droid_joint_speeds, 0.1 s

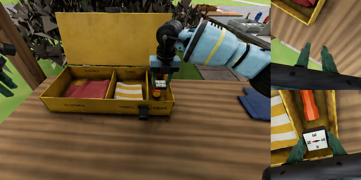R joints 122 37 -82 83 -91 99 -118, 588 -228 130, 0 0 -100, -27 -96 0, 51. L joints 124 47 -75 84 84 -100 -54, 608 318 192, 17 0 -99, -99 0 -17, 25. Torso joints 352. Base. Head -14 42. Camera 214 -20 460, 72 -18 -67, -24 -97 0

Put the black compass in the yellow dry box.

[-0.17, 0.05, -0.05, 0.06, -0.11, -0.17, 0.00, 0.63, 0.00, 0.00, 0.00, 0.00, 0.00, 0.00, 0.00, 0.77, 0.000, 0.000, 0.000, 0.00, 0.00, 0.00]
